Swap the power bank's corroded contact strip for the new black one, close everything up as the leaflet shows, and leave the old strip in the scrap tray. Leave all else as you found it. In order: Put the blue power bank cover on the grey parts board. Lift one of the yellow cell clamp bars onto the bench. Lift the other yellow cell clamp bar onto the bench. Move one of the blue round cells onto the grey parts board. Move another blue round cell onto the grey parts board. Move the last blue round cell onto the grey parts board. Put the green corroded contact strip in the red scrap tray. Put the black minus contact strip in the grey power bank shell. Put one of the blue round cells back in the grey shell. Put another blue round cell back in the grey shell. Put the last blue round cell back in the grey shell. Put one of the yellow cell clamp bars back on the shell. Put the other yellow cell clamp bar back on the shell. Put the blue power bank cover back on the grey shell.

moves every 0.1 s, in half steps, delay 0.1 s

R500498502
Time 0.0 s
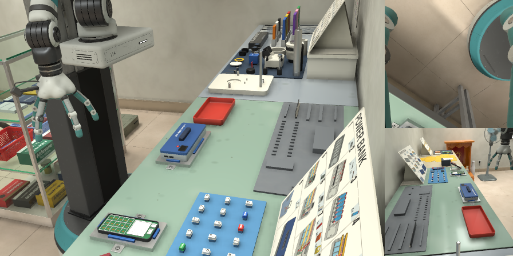C526 R400608501500600500549500587158t500410647i585472647m553573647r447573647l415472647e404470569

B504498500
B514492500
B527485500
B537479500
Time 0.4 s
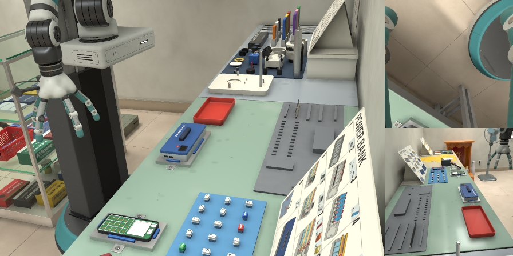C526 R405608494500600500549500587158t500410647i585472647m553573647r447573647l415472647e407470563

B542476500
B543476501
B538479501
B529484500
